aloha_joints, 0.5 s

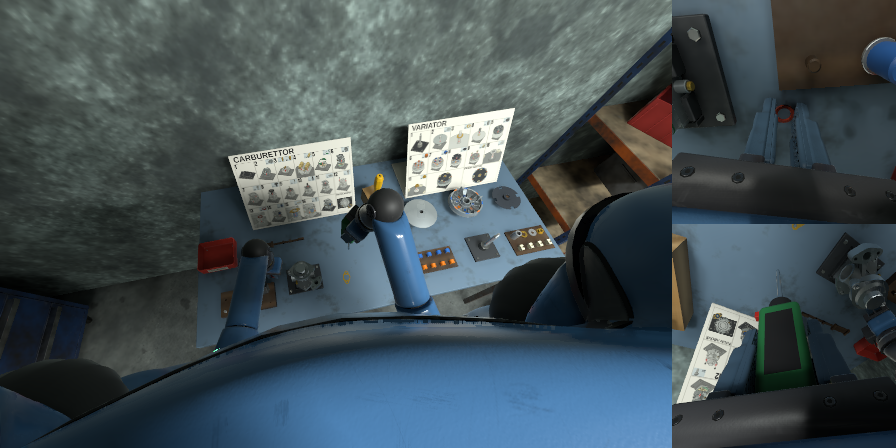R joints -10 -8 132 10 -107 -26, 401 -121 258, 24 21 -95, -65 76 0, 46. L joints -10 -3 83 0 -80 -4, 403 158 12, 0 0 -100, 24 97 0, 18. Torso joints 844. Base. Camera 92 -13 930, 45 -9 -89, -20 -98 0
[-0.176, -0.046, 1.450, 0.000, -1.404, -0.071, 0.19, -0.177, -0.141, 2.299, 0.171, -1.868, -0.456, 0.49, 0.844, 0.000, 0.000, 0.000]

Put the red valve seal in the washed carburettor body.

[-0.177, -0.062, 1.535, 0.000, -1.471, -0.071, 0.17, -0.177, -0.141, 2.303, 0.172, -1.870, -0.456, 0.34, 0.844, 0.000, 0.000, 0.000]
